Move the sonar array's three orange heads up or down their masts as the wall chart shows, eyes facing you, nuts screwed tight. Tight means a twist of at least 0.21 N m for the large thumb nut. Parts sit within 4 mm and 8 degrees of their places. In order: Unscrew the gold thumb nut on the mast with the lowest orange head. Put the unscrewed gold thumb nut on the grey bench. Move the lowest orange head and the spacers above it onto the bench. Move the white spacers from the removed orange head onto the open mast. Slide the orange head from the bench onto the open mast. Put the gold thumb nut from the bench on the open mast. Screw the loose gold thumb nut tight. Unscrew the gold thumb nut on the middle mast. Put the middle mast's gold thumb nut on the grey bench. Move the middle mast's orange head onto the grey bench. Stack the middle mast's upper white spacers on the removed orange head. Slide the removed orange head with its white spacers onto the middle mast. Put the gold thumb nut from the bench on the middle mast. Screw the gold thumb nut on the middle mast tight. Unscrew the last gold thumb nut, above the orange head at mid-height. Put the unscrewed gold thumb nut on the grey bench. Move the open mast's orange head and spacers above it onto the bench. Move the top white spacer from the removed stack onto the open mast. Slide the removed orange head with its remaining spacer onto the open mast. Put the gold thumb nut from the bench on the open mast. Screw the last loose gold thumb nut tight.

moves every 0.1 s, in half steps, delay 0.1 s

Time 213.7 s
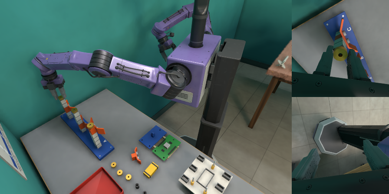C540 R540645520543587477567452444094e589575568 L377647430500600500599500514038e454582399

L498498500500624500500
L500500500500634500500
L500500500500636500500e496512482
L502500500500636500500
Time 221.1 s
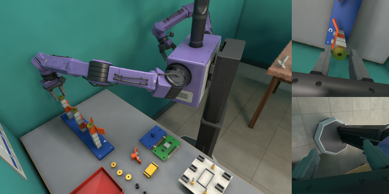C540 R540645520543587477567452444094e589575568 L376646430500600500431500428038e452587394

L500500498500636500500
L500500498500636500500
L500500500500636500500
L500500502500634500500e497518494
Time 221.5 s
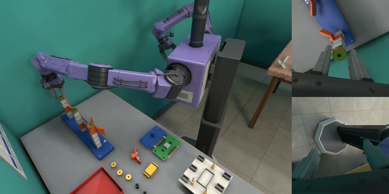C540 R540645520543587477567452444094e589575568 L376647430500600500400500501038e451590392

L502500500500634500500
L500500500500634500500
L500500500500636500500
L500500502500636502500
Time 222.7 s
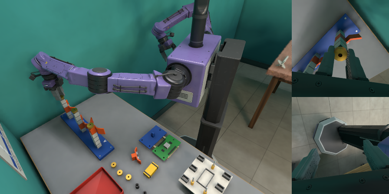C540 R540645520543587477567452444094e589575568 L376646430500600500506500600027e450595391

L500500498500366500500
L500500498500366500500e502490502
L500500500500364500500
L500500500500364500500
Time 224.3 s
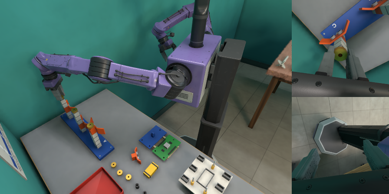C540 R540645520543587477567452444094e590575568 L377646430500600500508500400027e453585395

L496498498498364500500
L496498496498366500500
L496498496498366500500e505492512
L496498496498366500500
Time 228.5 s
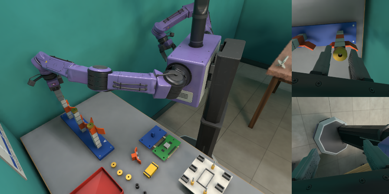C540 R540645520543587477567452444094e589575568 L376646430500600500458500591038e451592391

L500500500500634500500
L500500500500620500462
L500498500500544500500
L500500498500456500500e500500500
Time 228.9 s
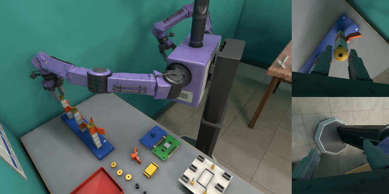C540 R540645520543587477567452444094e589575568 L376646430500600500533500594029e450595391

L500500498500390500500
L500500498500368500500
L500500498500364500500
L500500500500366500500e502488504
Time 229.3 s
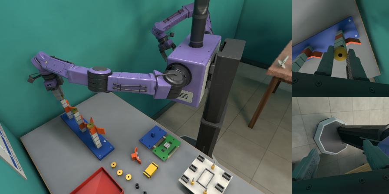C540 R540645520543587477567452444094e589575568 L376646430500600500475500597029e451594391

L500500500500366500500
L500500500500366500500
L500500500500364500500
L500500500500364500500e502488504
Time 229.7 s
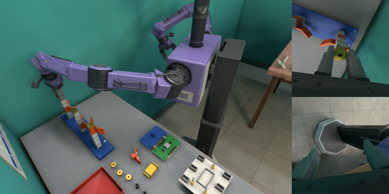C540 R540645520543587477567452444094e589575568 L377646430500600500412500548029e451591392

L498500500500364500500
L498500500500364500500
L498500500500364500500
L498500500500364500500
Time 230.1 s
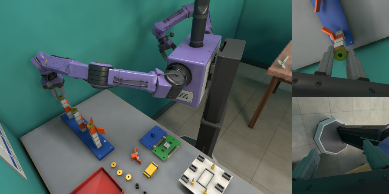C540 R540645520543587477567452444094e589575568 L377646430500600500405500469029e451589393

L498500500500366500500e503490508
L496500500500366500500
L496500500500366500500
L496500498500364502500
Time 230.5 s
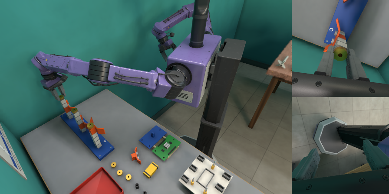C540 R540645520543587477567452444094e589575568 L377646430500600500458500409029e452587394

L496500498500364502500
L496500498500364502500e501488506
L496500498500364500500
L496500498500364500500
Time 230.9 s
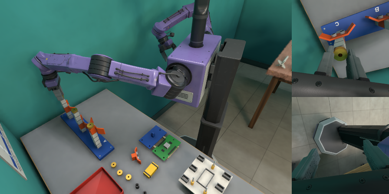C540 R540645520543587477567452444094e590575568 L377646430500600500537500407029e453584396

L496498498500364500500
L496498498498364500500
L496498496498364500500
L498498496498372500500e505490514
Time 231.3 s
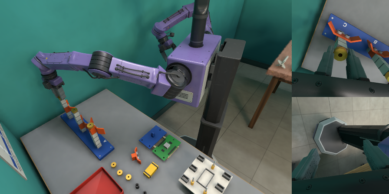C540 R540645520543587477567452444094e589575568 L377646431500600500593500464029e454582399

L498498496498410502500
hold
hold
hold
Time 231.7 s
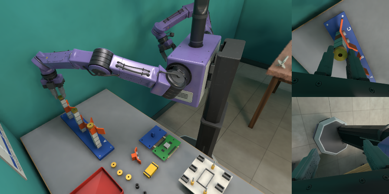C540 R540645520543587477567452444094e589575568 L377646431500600500599500513029e454580400

hold
L500500500500500500500
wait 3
L500500496498546500510
L498500496500592500509
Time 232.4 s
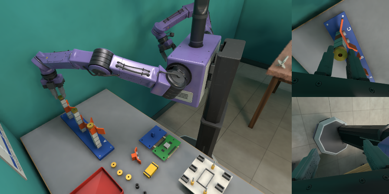C540 R540645520543587477567452444094e589575568 L377646431500600500599500513029e454581401

L498500496500626500500
L500500498500634500500
L500500500500636500500e496514480
L502500500500636500500
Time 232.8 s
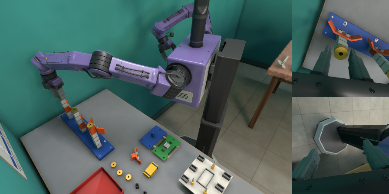C540 R540645520543587477567452444094e589575568 L376646430500600500583500444038e454582399

L500498500500634500500
L500498500500634500500
L500500500500636500500
L500500500500636500500
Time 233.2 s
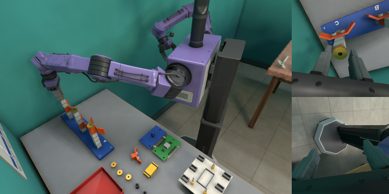C540 R540645520543587477567452444094e589575568 L376646430500600500516500401038e453584396

L500500500500634500500e495516486
L500500500500634500500
L500500498500634500500
L500500500500636500500
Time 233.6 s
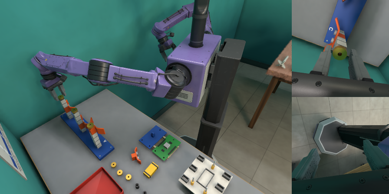C540 R540645520543587477567452444094e589575568 L376646430500600500439500421038e452586394

L500500500500636500500
L500500500498636500500e497518492
L500500500500634500500
L500500500500634500500
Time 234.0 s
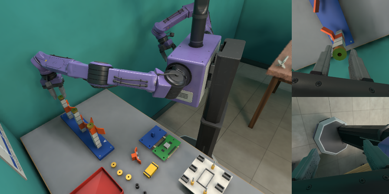C540 R540645520543587477567452444094e589575568 L376646430500600500400500491038e452589393

L500500500500634500500
L500500500500636500500
L502500500500636500500
L500500500500636500500e499516492
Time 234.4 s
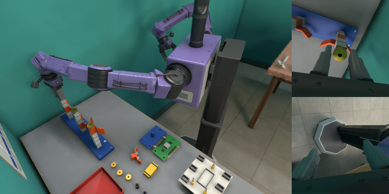C540 R540645520543587477567452444094e589575568 L376646430500600500425500567038e451591392

L500500500500634500500
L500500500500634500500
L500500500500634500500
L500500500500620500462
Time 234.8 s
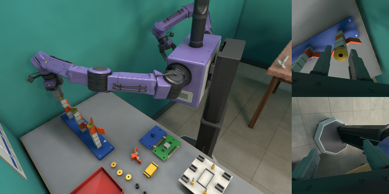C540 R540645520543587477567452444094e589575568 L376646430500600500497500600038e451594391

L500500500500544500500e500512496
L500500500500458500500
L500498498500392502500
L500498498500368502500
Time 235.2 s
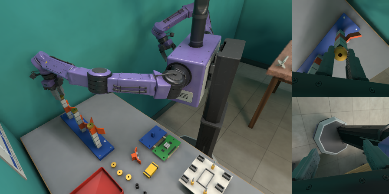C540 R540645520543587477567452444094e589575568 L376646430500600500516500599027e450595391

L500498498500364502500
L500498498500364500500
L500498498500364500500e503486506
L500498498500364500500
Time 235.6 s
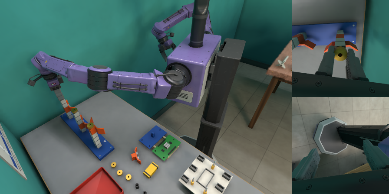C540 R540645520543587477567452444094e589575568 L376646430500600500439500579027e451592391

L500498500500364500500
L498498500500366500500
L498498500500366500500e503490508
L498498500500364500500
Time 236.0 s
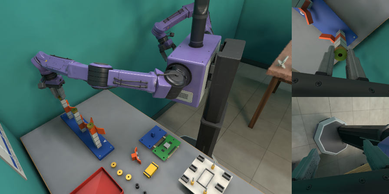C540 R540645520543587477567452444094e589575568 L377646430500600500400500509027e451590392

L498498500500364500500
L498498498500364500500
L498498498500366500500
L498498498500364500500e503490508
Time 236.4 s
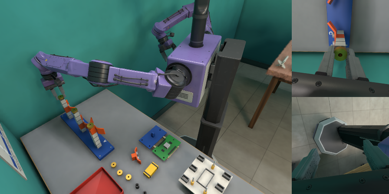C540 R540645520543587477567452444094e589575568 L377646430500600500425500434027e452587393

L496498498500364500500
L496498498500364500500
L496498498500364500500
L496498498498364502500
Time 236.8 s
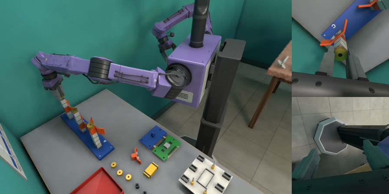C540 R540645520543587477567452444094e590575568 L377646430501600500498500400027e453585395

L496498498498364502500e505486510
L496498498498366502500
L496498496500366500500
L496496496500364500500
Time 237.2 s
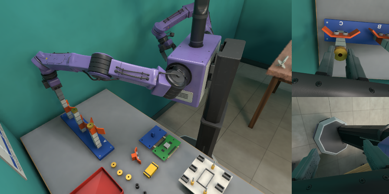C540 R540645520543587477567452444094e589575568 L377646430500600500571500430027e453583397

L498494496498364500500
L498492496498372502500
L498492496498410500500
hold
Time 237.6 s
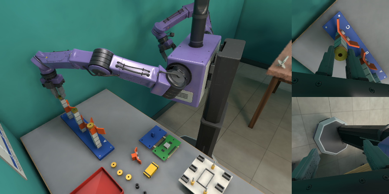C540 R540645520543587477567452444094e589575568 L377645430500600500600500502027e454580400

L498498498498486500500
hold
hold
L504486504500504500500e501496492
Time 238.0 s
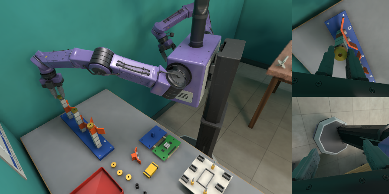C540 R540645520543587477567452444094e589575568 L376645430500600500599500514027e455580401

L509474509500512500500
L524472524500540500500
L542482540500572500500
L558490559500602500500
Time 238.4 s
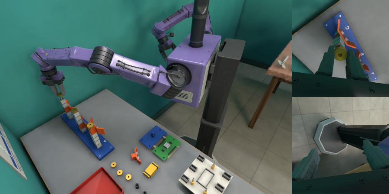C540 R540645520543587477567452444094e589575568 L379641432500600499600500501027e455578400

L567496570502616500500e514470481
L569506570500624498500e508484479
L564516564500626498500
L553536553500628498500
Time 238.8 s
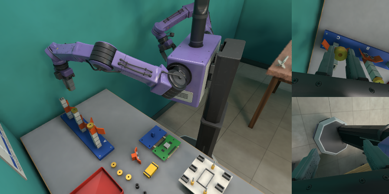C540 R540645520543587477567452444094e589575568 L390641444500600499577500436027e458573397

L540556542502626498500
L527584526500626498500e478546484
L513606515500626500500e474562482
L504622504500626500500e470576485
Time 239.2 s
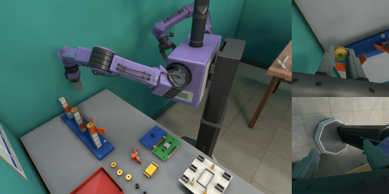C540 R540645520543587477567452444094e589575568 L397652451500600499511499401027e456576395

L500626500502622500500
L500626498502606500500
L500620498502586500500
L500602500500554502500
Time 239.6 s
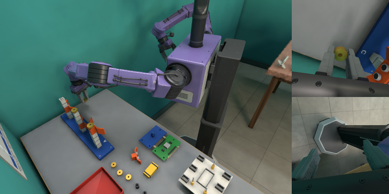C540 R540645520543587477567452444094e589575568 L397674451501600500444500417027e451589394

L500578500500526502500
L500552500
L500532500
L500518500
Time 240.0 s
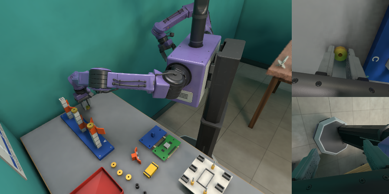C540 R540645520543587477567452444094e589575568 L397687451500600500430500428027e450597396

L500506500
hold
hold
hold
L500500500500500500519
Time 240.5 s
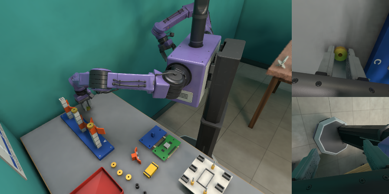C540 R540645520543587477567452444094e589575568 L397689451500600500430500428027e450598396

hold
hold
hold
L500488500e499500494
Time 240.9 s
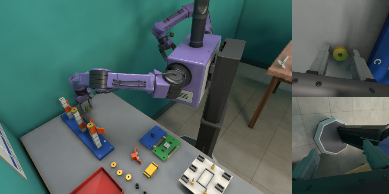C540 R540645520543587477567452444094e589575568 L397689451500600500430500428046e450598396

L500466498e501490488
L498450498494510505500
L497444494485528511500
L495450492474552519500
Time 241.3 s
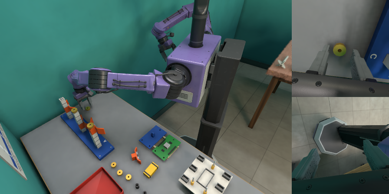C540 R540645520543587477567452444094e589575568 L397683451498600498428498430046e450596395

L491452491460572524500
L489454489450582523500e509466529
L487454487442584520500e509470535
L487454485437584516500e508476537
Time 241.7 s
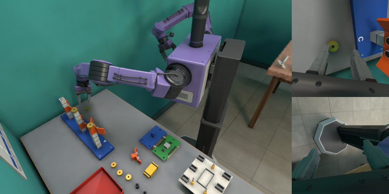C540 R540645520543587477567452444094e589575568 L395675449480596479408475469046e451589398

L485456485431582511500e510478541
L480452480430574507500e510482537
L476444476434564502500e509482529
L467434465434556498500e508484519
